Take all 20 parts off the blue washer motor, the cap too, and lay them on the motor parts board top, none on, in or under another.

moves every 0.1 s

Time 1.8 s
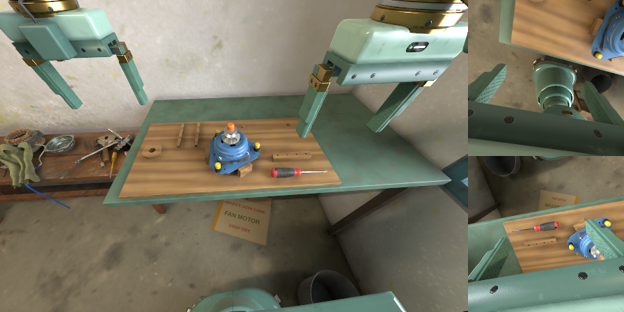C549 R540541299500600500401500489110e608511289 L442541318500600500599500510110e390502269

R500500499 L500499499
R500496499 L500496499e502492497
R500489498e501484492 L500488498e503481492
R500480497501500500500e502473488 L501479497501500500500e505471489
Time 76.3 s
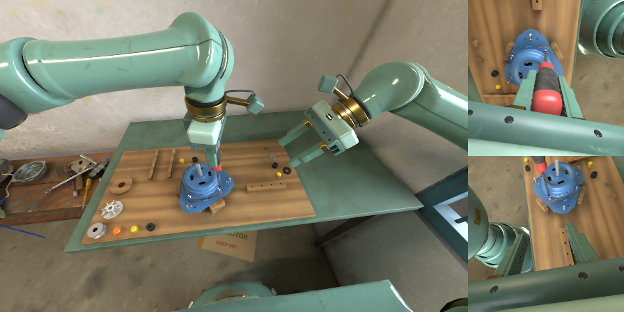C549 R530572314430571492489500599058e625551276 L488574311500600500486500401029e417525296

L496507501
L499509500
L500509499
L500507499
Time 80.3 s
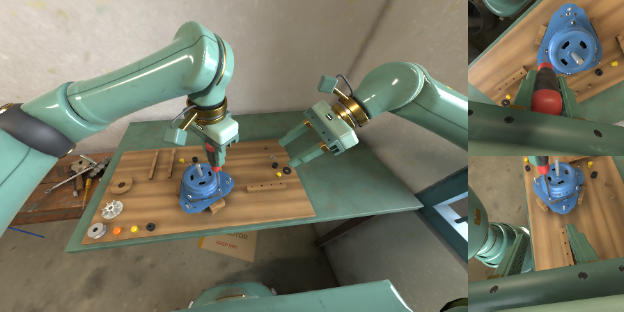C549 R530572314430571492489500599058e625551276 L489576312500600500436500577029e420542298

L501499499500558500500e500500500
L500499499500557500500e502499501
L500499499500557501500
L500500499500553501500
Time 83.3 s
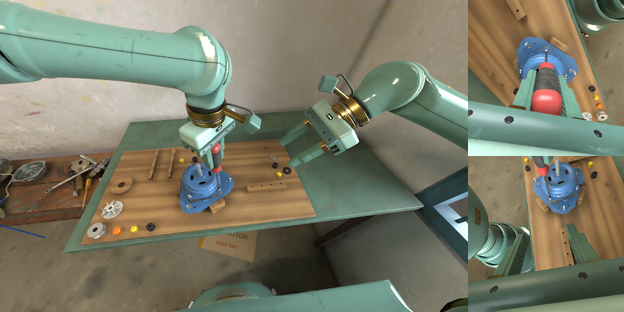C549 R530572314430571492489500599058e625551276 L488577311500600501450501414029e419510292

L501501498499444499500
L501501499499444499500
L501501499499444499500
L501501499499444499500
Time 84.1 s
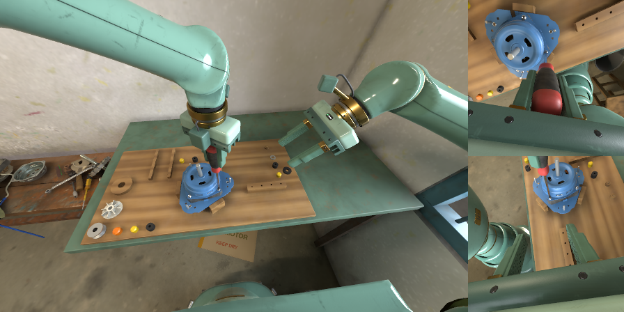C549 R530572314430571492489500599058e625551276 L489577311499600501591501459029e429491283

L501501499499444499500
L502501499499443499500
L502501499500444500500
L502501499500445499500
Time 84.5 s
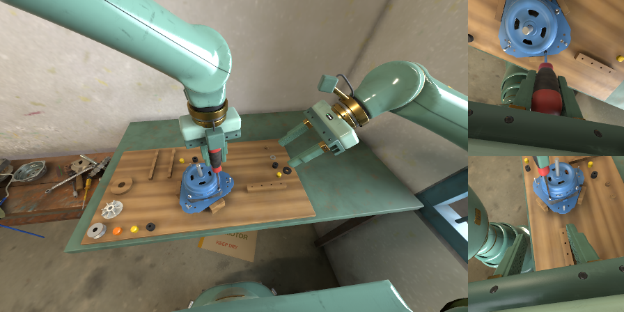C549 R530572314430571492489500599058e625551276 L489577311499600500591501540029e438483277

L501501499500444499500
L501501500500444499500
L501501500500448500500
L500501499500468500500
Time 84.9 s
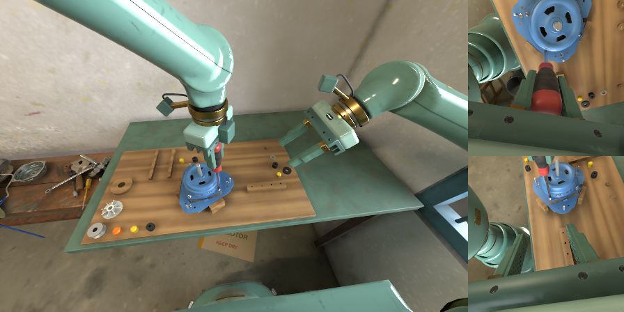C549 R530572314430571492489500599058e625551276 L489577312499600500533500594029e443480273

L500501499500488499500
hold
hold
L500497499500508500500e491504505
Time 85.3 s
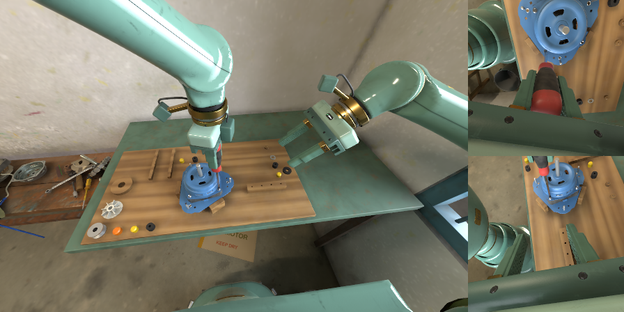C549 R530572314430571492489500599058e625551276 L489577312500600500522500598029e443480273

L501495499500518500500e480509511
L501496498499536500500e463525524
L500498498499552500500e457540532
L499499500500558500500
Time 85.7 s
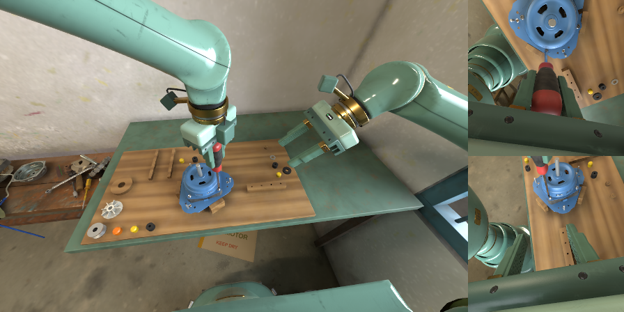C549 R530572314430571492489500599058e625551276 L489576311500600499566501575029e430490282

L499499500501559500500
L500500498500560500500
L499500497500561501500
L498500499500560501500
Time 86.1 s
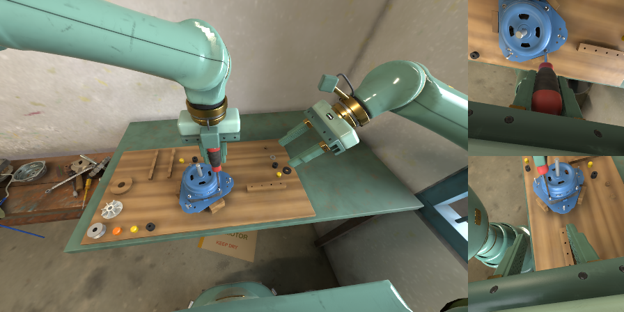C549 R530572314430571492489500599058e625551276 L489576311500600500600500496029e422501289

L499500499500560500500
L499500499499560500500
L499500499500561501500
L499500500500560501500
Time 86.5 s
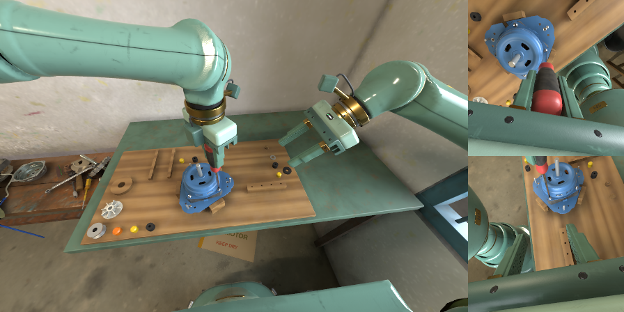C549 R530572314430571492489500599058e625551276 L488576310500600500567500426029e418512293

L499500500500559500500
L499500500500560500500
L499500500500561500500
L500500500500561501500
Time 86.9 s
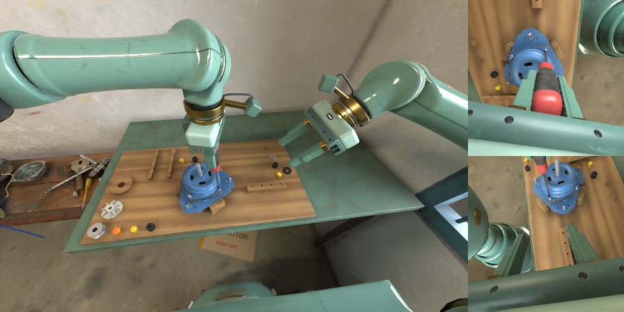C549 R530572314430571492489500599058e625551276 L488576311500600500474500403029e416523295

L500500501500561501500
L500500501500560500500
L500500500500560500500
L500500500500560500500
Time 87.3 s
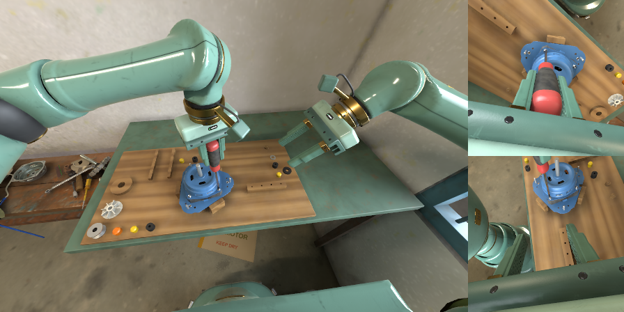C549 R530572314430571492489500599058e625551276 L488576311500600500413500450029e417533297

L501500500500560501500e507526503
L501500500500560500500
L502500500500560500500e504511501
L501499500500560500500e501499500
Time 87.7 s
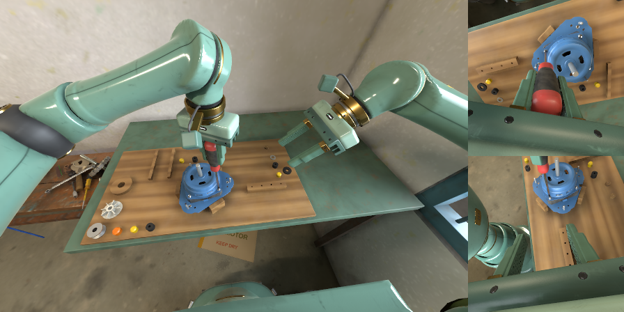C549 R530572314430571492489500599058e625551276 L488576311500600500412500547029e420542298

L501499499500560500500e501499500
L501500498500560500500e501499500
L501500499500560500500e501500500
L501499499500560500500e503504501
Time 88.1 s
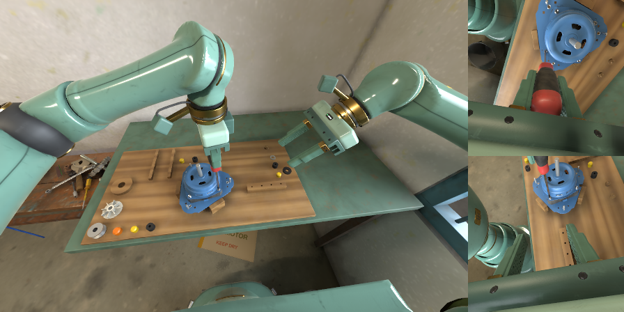C549 R530572314430571492489500599058e625551276 L489576311500600500482500598029e420542298

L501499498500556500500
L501499498500536500500
L500499500
L500500500500502501500
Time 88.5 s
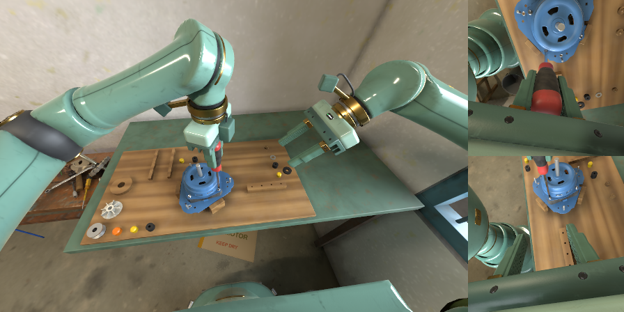C549 R530572314430571492489500599058e625551276 L489576311501600500535500594029e421545298

hold
L500499499
hold
L500500499
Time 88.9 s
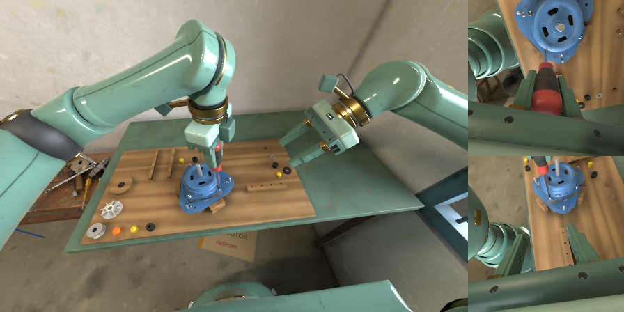C549 R530572314430571492489500599058e625551276 L489576311500600500535500594029e422545298

L500502499
L500505499
L500507499500499500500
L500505499500493500500
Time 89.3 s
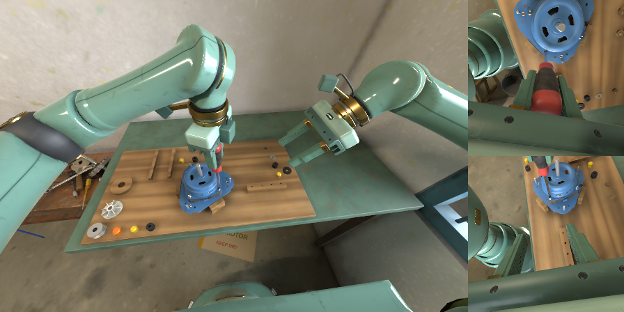C549 R530572314430571492489500599058e625551276 L489577311500600501533499594029e422546299

L500503500499484500500
L499502500499468499500
L499502500500452499500
L499501499500445500500
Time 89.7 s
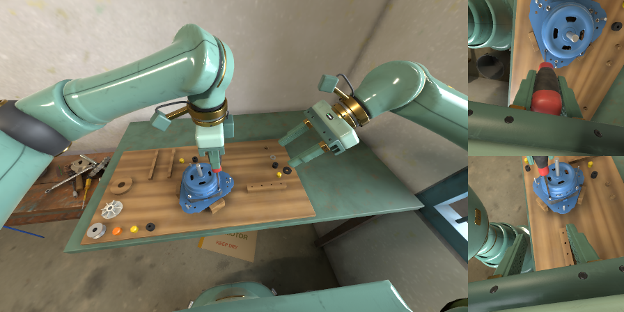C549 R530572314430571492489500599058e626551276 L489577311501600501481500598029e420541298

L499501499499443500500
L499501499499443500500
L499501499499443500500
L499501498499443500500
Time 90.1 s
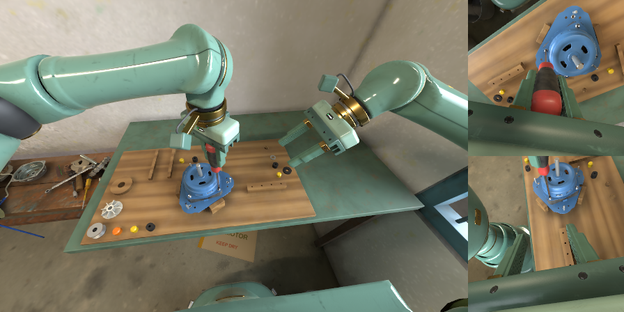C549 R530572314430571492489500599058e625551276 L489577311501600501420500560029e417530297

L499501498499443500500
L499502498498443500500
L499501498498444500500
L500501498499444500500
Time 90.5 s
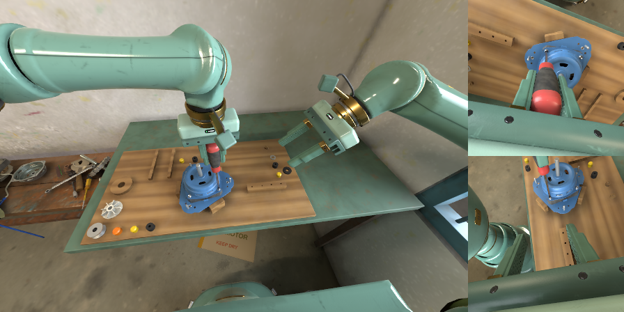C549 R530572314430571492489500599058e625551276 L488577311500600501405501470029e417519295

L500501498499443500500
L500501498499444499500
L500501498499444499500
L501501498499444499500
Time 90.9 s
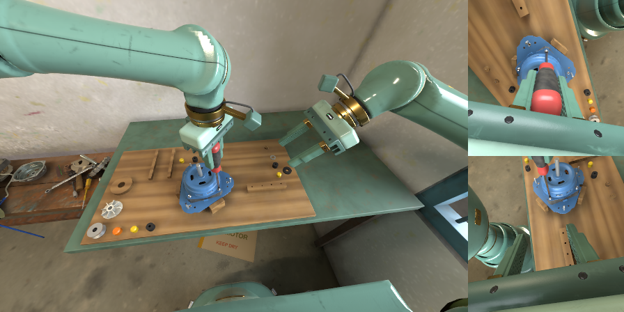C549 R530572314430571492489500599058e625551276 L488577311500600501449501414029e419509291

L501501498499443500500
L501501498499443500500
L501501499499444499500
L500501499499444499500
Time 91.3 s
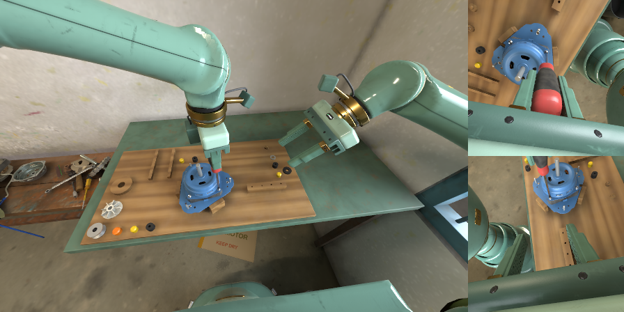C549 R530572314430571492489500599058e625551276 L489577311500600501530501405029e423499287

L501501499499444499500
L501501498499444500500
L501501498499443500500
L501501498499444499500
